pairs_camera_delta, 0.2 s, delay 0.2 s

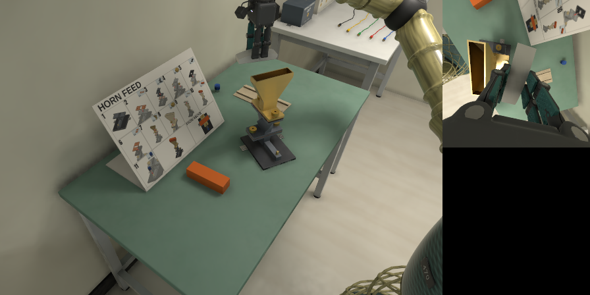R 110 -302 953, -1 71 71, -29 -68 67, 33. Base. Camera 781, 1 -71 -70

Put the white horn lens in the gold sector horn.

position x=+3 y=+16 z=-30 rotation rx=-0.4 ry=-5.5 rz=-5.6 grip=-11
